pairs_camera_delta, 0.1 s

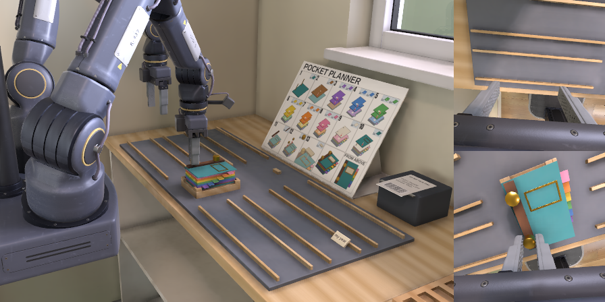R -83 18 1283, -2 94 35, 25 34 -91, 17. L -201 -130 1464, -1 94 34, 48 31 -82, 85. Base. Camera 552, 1 -94 -35

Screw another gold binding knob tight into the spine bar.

R: position x=+0 y=+0 z=+0 rotation rx=-0.3 ry=+27.2 rz=+10.2 grip=-17 | L: position x=+0 y=+0 z=+0 rotation rx=+0.0 ry=+0.0 rz=+0.0 | base forward=+0 left=+0 turn_left=+0.0
